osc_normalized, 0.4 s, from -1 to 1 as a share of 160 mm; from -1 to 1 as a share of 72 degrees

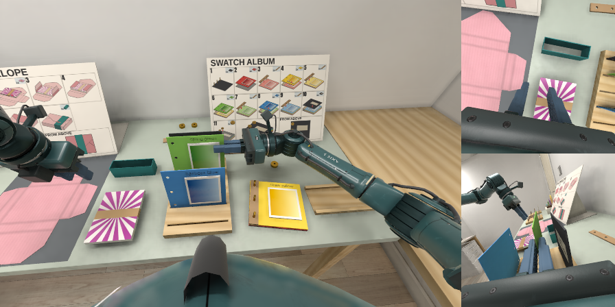R 499 -5 128, 0 100 0, 99 0 -12, 5. L 427 330 132, 31 0 -95, -4 -100 -2, 34. Base. Head -5 45. Camera 110 -7 491, 70 -6 -71, -8 -100 0

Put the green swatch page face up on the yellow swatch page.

[0.016, -0.406, 0.163, 0.000, 0.000, 0.000, 1.00, 0.000, 0.000, 0.000, 0.000, 0.000, 0.000, 0.39, 0.000, 0.000, 0.000, 0.000, 0.000]
